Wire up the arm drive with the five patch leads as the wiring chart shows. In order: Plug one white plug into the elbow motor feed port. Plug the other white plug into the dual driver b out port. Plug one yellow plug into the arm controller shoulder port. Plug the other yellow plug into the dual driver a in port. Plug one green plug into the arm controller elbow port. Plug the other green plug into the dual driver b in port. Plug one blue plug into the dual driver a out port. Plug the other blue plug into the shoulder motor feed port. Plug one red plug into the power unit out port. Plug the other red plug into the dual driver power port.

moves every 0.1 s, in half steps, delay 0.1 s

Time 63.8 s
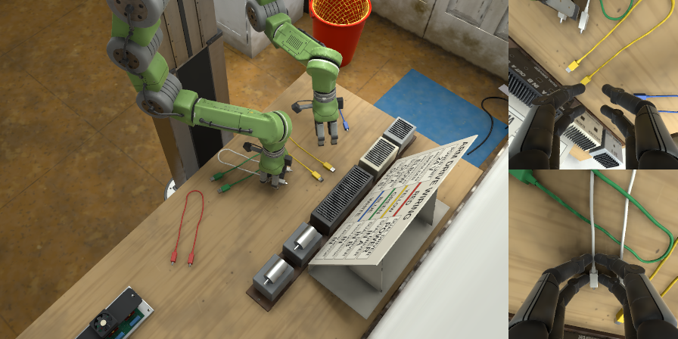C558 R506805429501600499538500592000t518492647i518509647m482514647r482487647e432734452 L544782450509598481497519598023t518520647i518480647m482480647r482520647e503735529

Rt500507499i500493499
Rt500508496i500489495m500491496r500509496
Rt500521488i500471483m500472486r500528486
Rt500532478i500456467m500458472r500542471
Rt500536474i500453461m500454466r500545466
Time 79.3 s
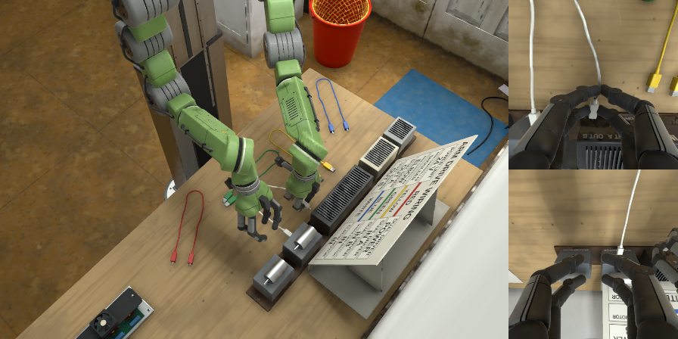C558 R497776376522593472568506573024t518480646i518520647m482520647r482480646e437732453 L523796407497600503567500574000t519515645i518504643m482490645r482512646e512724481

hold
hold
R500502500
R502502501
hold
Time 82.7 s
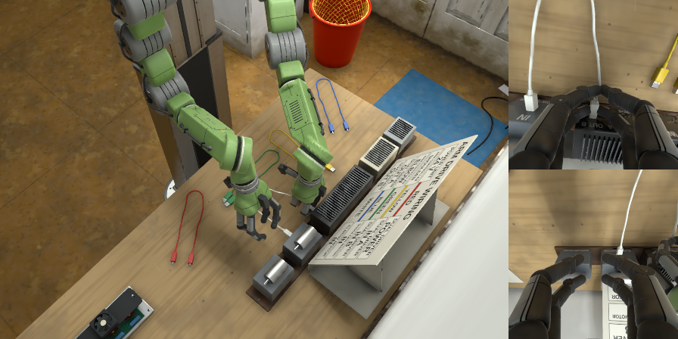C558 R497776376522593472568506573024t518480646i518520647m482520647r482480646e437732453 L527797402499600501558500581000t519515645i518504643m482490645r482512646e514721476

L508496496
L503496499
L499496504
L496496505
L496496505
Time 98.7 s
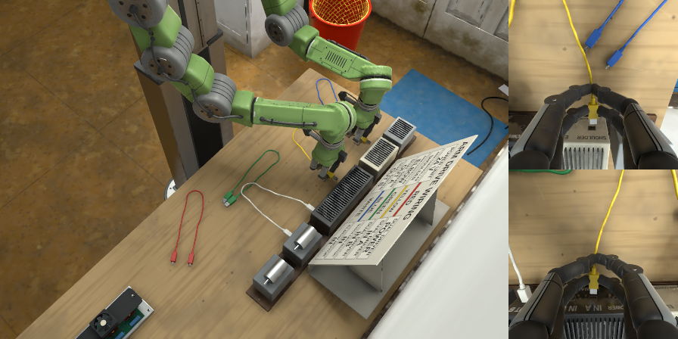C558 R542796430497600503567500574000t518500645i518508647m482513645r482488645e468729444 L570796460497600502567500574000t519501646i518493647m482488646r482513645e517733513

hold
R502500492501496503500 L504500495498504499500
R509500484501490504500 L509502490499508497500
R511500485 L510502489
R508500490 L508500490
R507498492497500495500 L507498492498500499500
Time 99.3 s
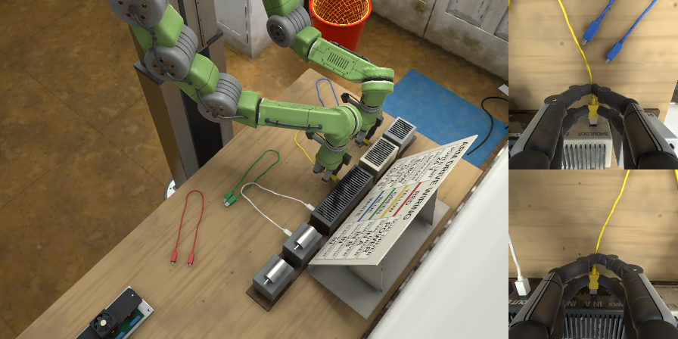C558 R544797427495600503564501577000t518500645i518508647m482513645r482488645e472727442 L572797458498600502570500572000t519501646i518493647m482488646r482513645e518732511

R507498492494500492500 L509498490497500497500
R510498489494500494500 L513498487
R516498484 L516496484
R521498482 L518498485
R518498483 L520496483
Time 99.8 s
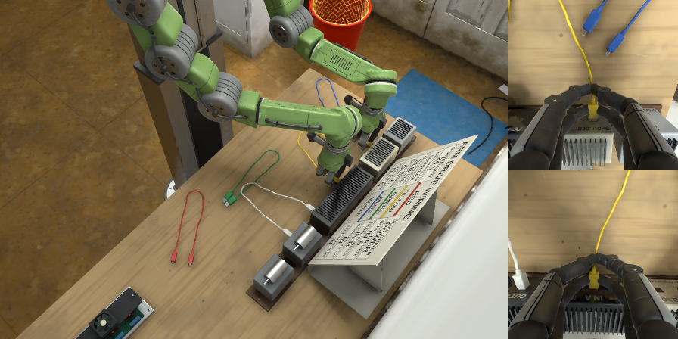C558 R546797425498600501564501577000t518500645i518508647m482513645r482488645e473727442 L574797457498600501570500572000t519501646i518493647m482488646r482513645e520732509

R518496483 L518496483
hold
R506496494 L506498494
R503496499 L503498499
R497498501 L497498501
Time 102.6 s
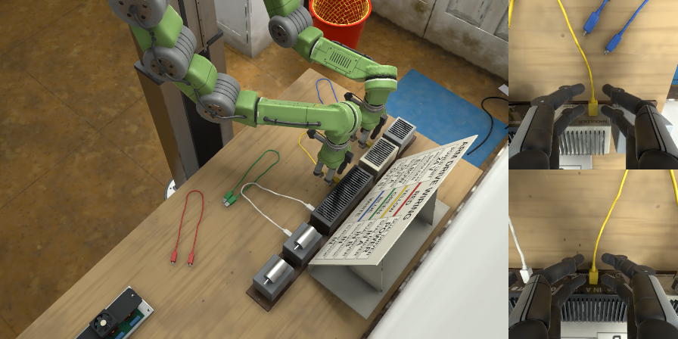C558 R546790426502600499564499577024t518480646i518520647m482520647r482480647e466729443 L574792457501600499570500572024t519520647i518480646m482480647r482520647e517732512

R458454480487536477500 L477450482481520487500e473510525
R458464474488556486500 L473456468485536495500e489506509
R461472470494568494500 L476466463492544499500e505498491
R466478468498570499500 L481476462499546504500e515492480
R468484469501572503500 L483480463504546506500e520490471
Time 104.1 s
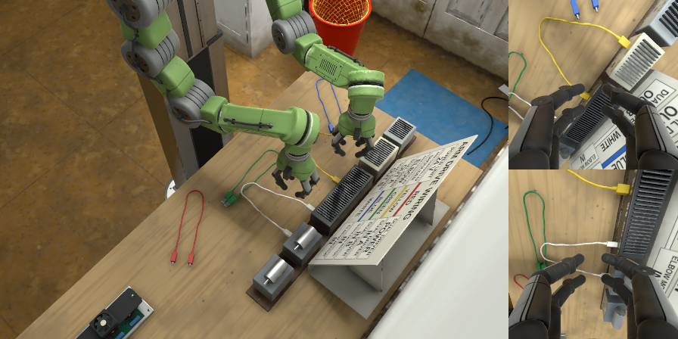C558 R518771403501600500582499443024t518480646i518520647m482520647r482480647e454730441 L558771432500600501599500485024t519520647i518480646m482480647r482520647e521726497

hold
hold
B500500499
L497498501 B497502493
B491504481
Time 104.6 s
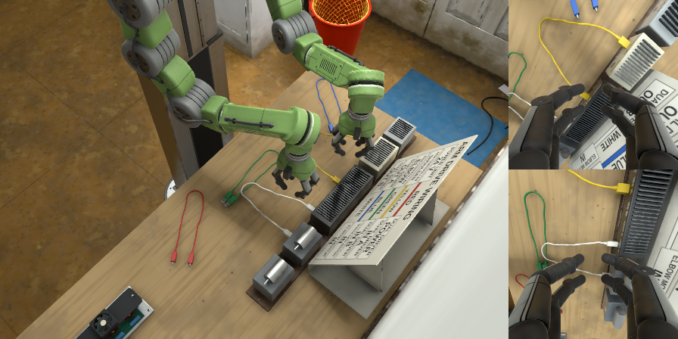C558 R518771403500600500582500443024t518480646i518520647m482520647r482480647e454730442 L558771432500600500599500485024t519520647i518480646m482480647r482520647e520726497

B485507467
B479510455
B474513445
B470515435
R501498504 B468517429
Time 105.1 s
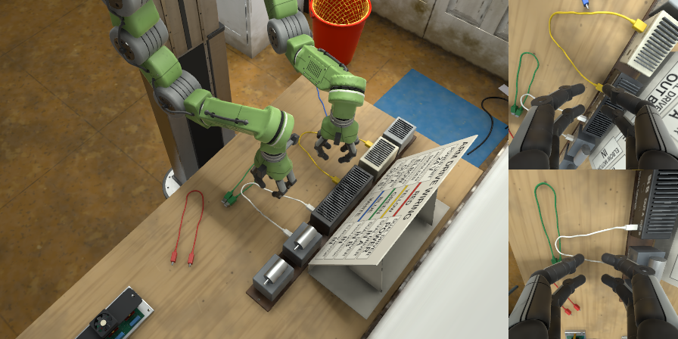C558 R501771405500600500574500432024t518480646i518520647m482520647r482480647e442730452 L544771428500600500596500472024t519520647i518480646m482480647r482520647e516726498

B467518427
B467518427
B468517429
B470515434
B473514440
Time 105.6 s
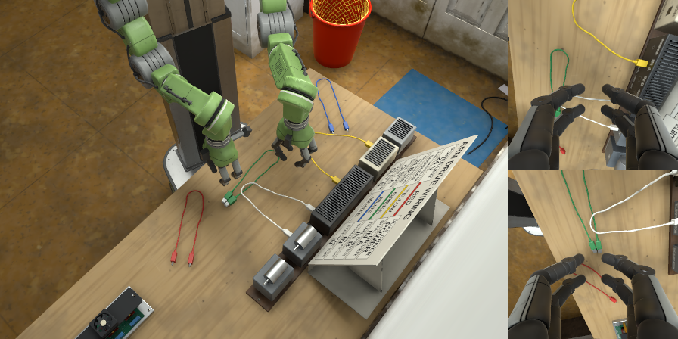C558 R466771418500600500550500414024t518480646i518520647m482520647r482480647e422730481 L514771427500600500583500445024t519520647i518480646m482480647r482520647e506726502

B478511451
B483508462
B489505476
B495503489
hold
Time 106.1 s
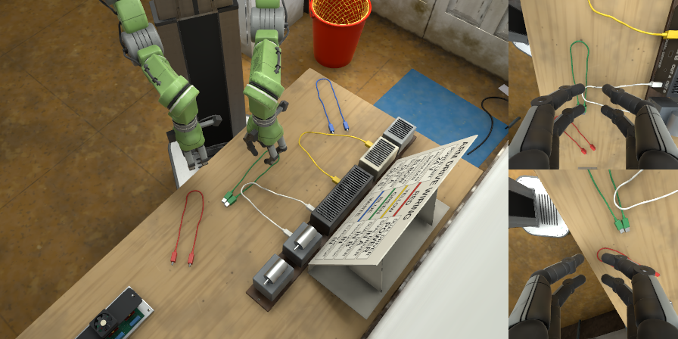C558 R450771428500600500537500407024t518480646i518520647m482520647r482480647e417730494 L499771430500600500575500433024t519520647i518480646m482480647r482520647e503726504

hold
hold
hold
hold
hold
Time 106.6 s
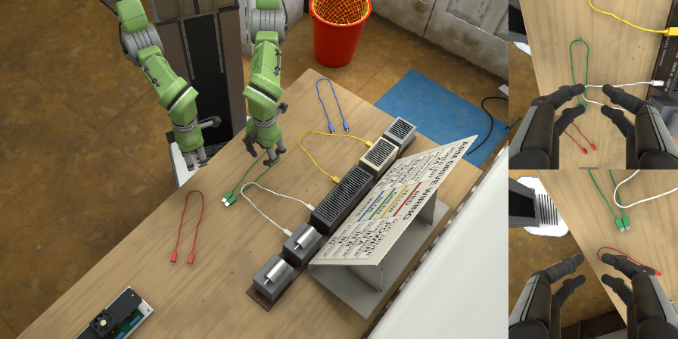C558 R450772427500600500537500407024t518480646i518520647m482520647r482480647e417730494 L499771429500600500574500433024t519520647i518480646m482480647r482520647e503726505

hold
hold
hold
hold
hold
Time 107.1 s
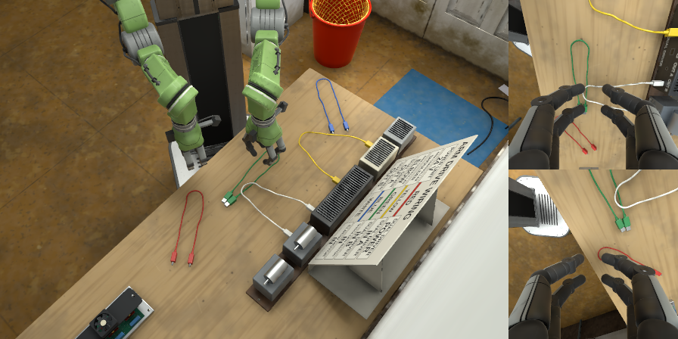C558 R450771428500600500537500407024t518480646i518520647m482520647r482480647e417730494 L499771430500600500574500433024t519520647i518480646m482480647r482520647e503726505

hold
hold
hold
R481506500498504499500 L479508493499500502500
R458512499496510499500 L455520483499500504500
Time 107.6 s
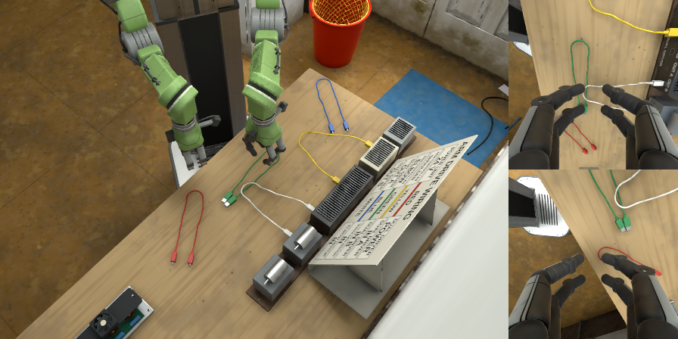C558 R449772428500600499536499407024t518480646i518520647m482520647r482480647e417730495 L497772429500600500574500433024t519520647i518480646m482480647r482520647e503726504

R437518500492518498500 L437530475492502506500
R425522498487526496500 L423536473485502506500
R422524500483530494500 L417542471485500506500
R422524500481530494500 L421548472489498503500
R422524500482528496500 L440556478501498498500
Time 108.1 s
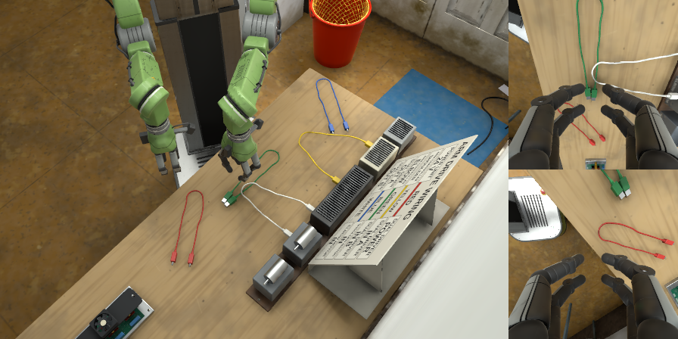C558 R431777427503599489516489402024t518480646i518520647m482520647r482480647e411733505 L480781422496600493574498433024t519520647i518480646m482480647r482520647e499727502

R427524499485526499500 L463558486513500494500
R442520498491520501500 L484552492512500496500
R461514498495512503500 L496544499
R480506502 L501526503
hold
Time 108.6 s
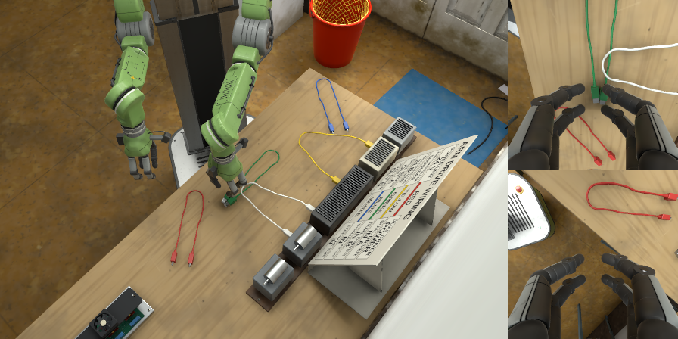C558 R415783425502598480498480402024t518480646i518520647m482520647r482480647e410734514 L472796419500600500574500433024t519520647i518480646m482480647r482520647e493723493

hold
L503498503
hold
hold
L502500501
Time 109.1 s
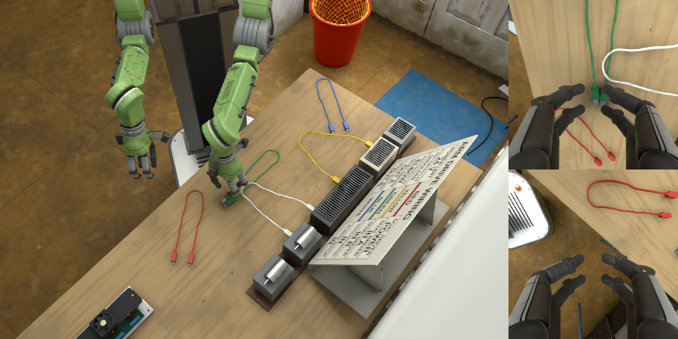C558 R415783426501598479498480402024t518480646i518520647m482520647r482480647e409734514 L472796419499600499574500433024t519520647i518480646m482480647r482520647e494724493

R502498501
hold
hold
hold
Li500501500m500494500r500514500
Lr500520503
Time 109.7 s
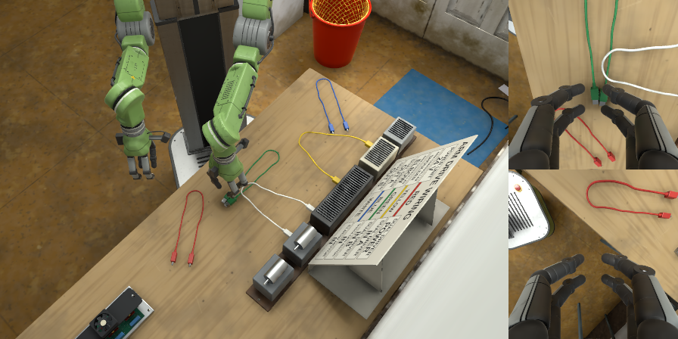C558 R415782425501598480498480402024t518480646i518520647m482520647r482480647e409734514 L473796419499600499574500433024t519520647i518480646m482480647r482521647e494724493

Lr500520502
Lr500520501
Lr500521499
Lt500499500r500520498
Lr500516498
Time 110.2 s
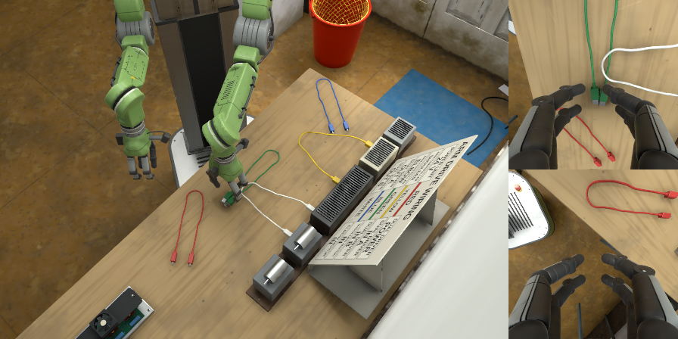C558 R415783425501598480498480402024t518480646i518520647m482520647r482480647e409734514 L473796419499600499574500433023t519520647i518481646m482474647r482548649e494724493

Lr500512498
Lr500509499
hold
Lr500503500
hold
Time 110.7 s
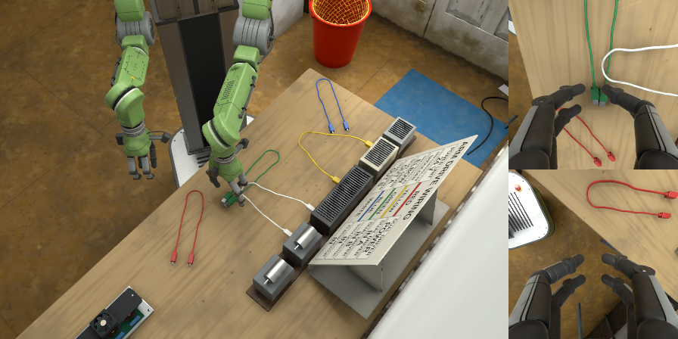C558 R415783425501598480498480402024t518480646i518520647m482520647r482480647e409734514 L473796419499600499574500433022t519519647i518481646m482474647r482568647e494724493

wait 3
L501498503
hold
hold
L492514504
L485530506
L490534505
L497530501500500500500
L499524502
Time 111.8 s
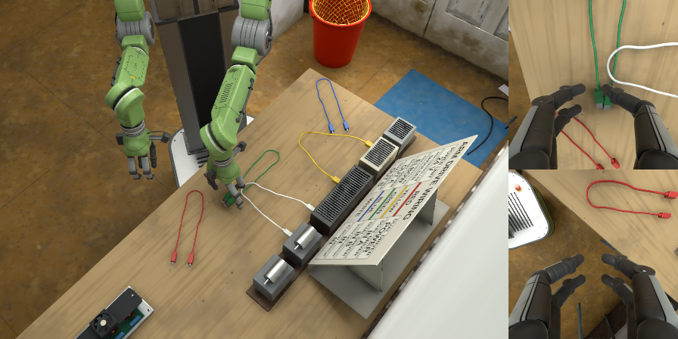C558 R415783425501598480498480402024t518480646i518520647m482520647r482480647e409734514 L471801419500600499574500433022t519519647i518481646m482474647r482569647e493723492

L500516500
L498510506
L496502507
L491498514
L487498519
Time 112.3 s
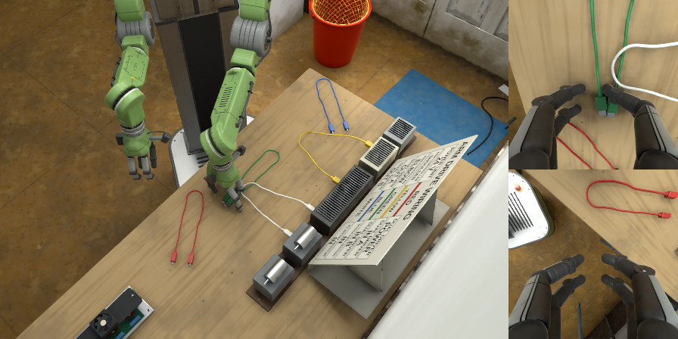C558 R415783425501598480498480402024t518480646i518520647m482520647r482480647e409734514 L470805420500600499574500433022t519519647i518481646m482474647r482569647e492723492

L484498522
L482498523
L481500527
L483500526
L483500526
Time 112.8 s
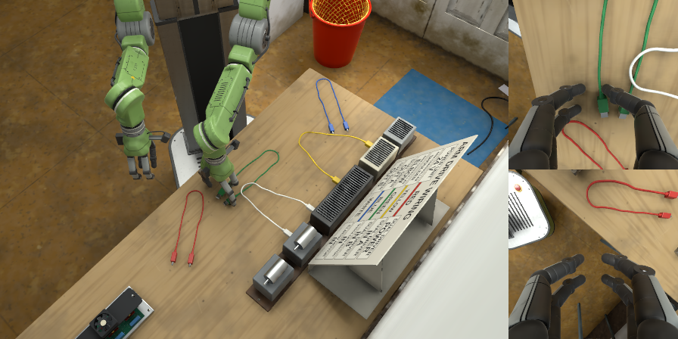C558 R415783425501598480498480402024t518480646i518520647m482520647r482480647e409734514 L465805426500600499574500433022t519519647i518481646m482474647r482569647e491726497

L483498526
L487498525
L491498522
L493494515
L499486504
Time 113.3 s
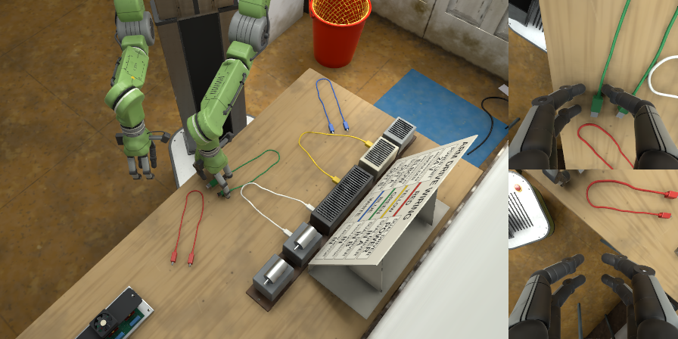C558 R415783425501598480498480402024t518480646i518520647m482520647r482480647e409734514 L461805431500600499574500433022t519519647i518481646m482474647r482569647e491728501

L506476496
L513468492500502500500
L532470485500514500500
L548474476500526500500
L556484470500532500500
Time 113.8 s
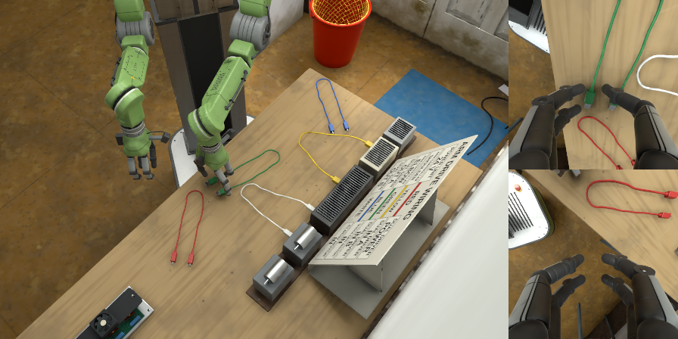C558 R415783425501598480498480402024t518480646i518520647m482520647r482480647e409734514 L465798429499600499569500428022t519519647i518481646m482474647r482569647e493727501

L553490473500530500500
L535496484500518500500
hold
hold
L499498504
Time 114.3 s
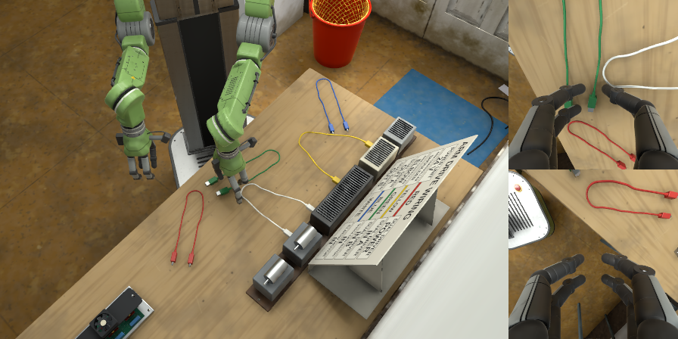C558 R415783425501598480498480402024t518480646i518520647m482520647r482480647e409734514 L474797424499600500556500417022t519519647i518481646m482474647r482569647e495726498

hold
hold
Lt500494500i500506500m500507500r500491501
Lr500479504
Lr500479504
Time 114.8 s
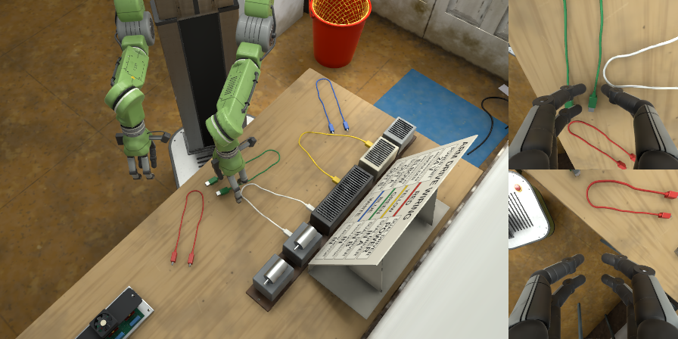C558 R415783425501598480498480402024t518480646i518520647m482520647r482480647e409734514 L474797424499600499556500417014t519515647i518484646m482478647r482561648e495726498

Lr500479502
Lr500479500
Lr500479499
Lr500481498
Lr500485497
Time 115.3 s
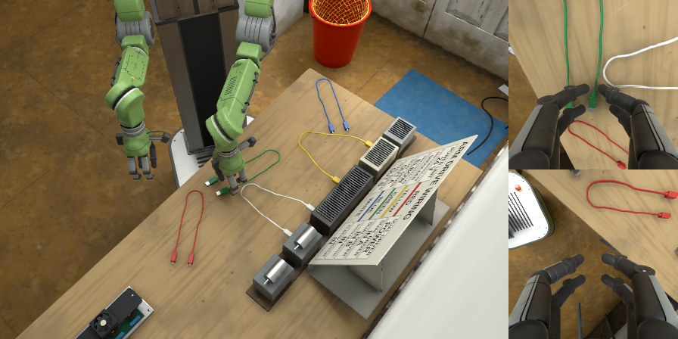C558 R415783425501598480498480402024t518480646i518520647m482520647r482480647e409734514 L474797424499600499556500417011t519513647i518487646m482481647r482532650e495726498

hold
Lr500495498
hold
hold
L500504500500508500500
L498508499500514500500
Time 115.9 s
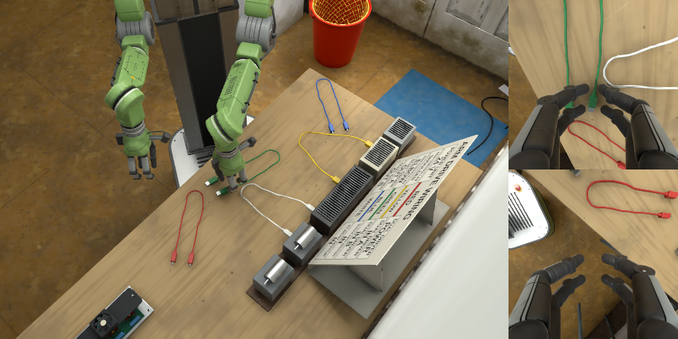C558 R415783425501598480498480402024t518480646i518520647m482520647r482480647e409734514 L474797424499600499556500417011t519513647i518487646m482481647r482520647e495726498

L498510499500516500500
L499512497498516499500
L498522499
L499532502
L501530503
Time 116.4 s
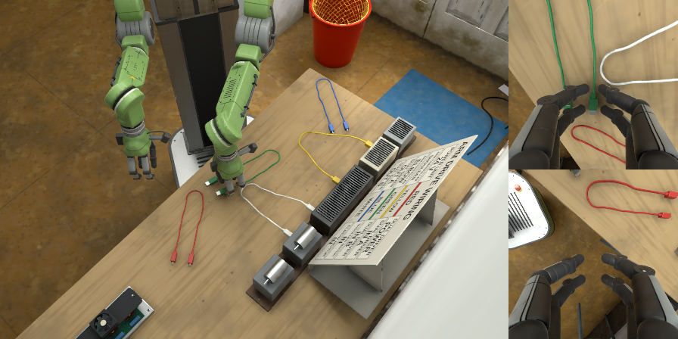C558 R415783425501598480498480402024t518480646i518520647m482520647r482480647e409734514 L473802423499600499545500411011t519513647i518487646m482481647r482520647e494726497

L501520503
L501510503
hold
hold
L501500503t500495500i500504500m500505500r500495500
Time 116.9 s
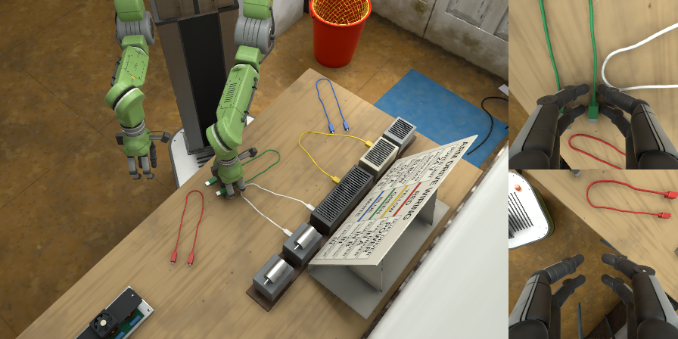C558 R415782425501598479498480402024t518480646i518520647m482520647r482480647e410734514 L474806423499600499546499411010t519513647i518487646m482481647r482520647e494725496

hold
L501498503t500495500i500504500m500505500r500495500
Lt500495500i500505500m500505500r500495500
Lt500495500m500505500r500494500
Lt500494500i500505500m500501500r500499500
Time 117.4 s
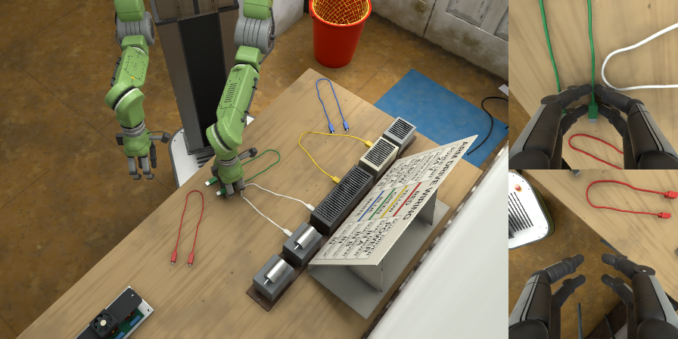C558 R415783425501598480498480402024t518480646i518520647m482520647r482480647e409734514 L474805423499600499546499411000t519507647i518491647m482485647r482515647e494726496

L501500503t500493499i500506499m500500499r500500499
Li500507499
Lt500496498i500505499
Lt500484491i500521489m500521491r500479491
Lt500472482i500537475m500537479r500463479
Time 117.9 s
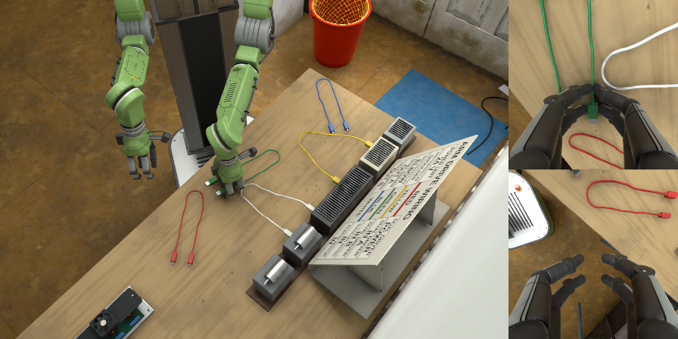C558 R415783425501598480498480402024t518480646i518520647m482520647r482480647e409734514 L474805423500600499546500411000t519505648i518492648m482486646r482514646e494726496

Lt500464473i500547460m500547466r500453466
Li500546461
Li500544463
hold
R517500506500498500500 L499484502
R543500510501494498500 L499460502500498500500t500467475
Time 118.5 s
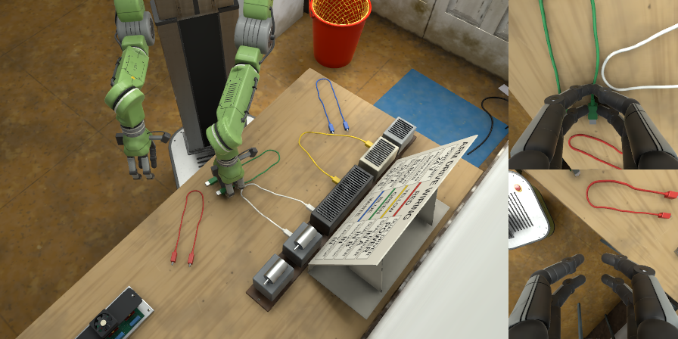C558 R415783425501598480498480402024t518480646i518520647m482520647r482480647e409734514 L474806423499600499546500411000t518503647i518494647m482487646r482512646e494726496

R573500515501486498500 L509434499500486500500i500545462
R601500518503476499500 L521418492496464501500
R619500522503470499500 L544426483494448500500
R623502522503466499500 L569452470495438503500
R625504522503464499500 L585476460499436502500
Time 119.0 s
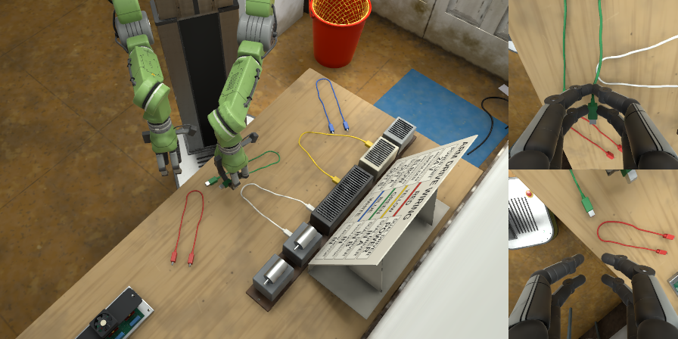C558 R440783430505598482517481403024t518480646i518520647m482520647r482480647e409734511 L480788420500600495569497428000t518503647i518494647m482487646r482512646e498726498

R625506522506464500500 L593490455504436501500
R614518518513468506500 L585496458506446502500
R592538513523476514500 L567498469504464499500
R560550509523486514500 L542498482503482499500
R523552506513494506500 L516498495
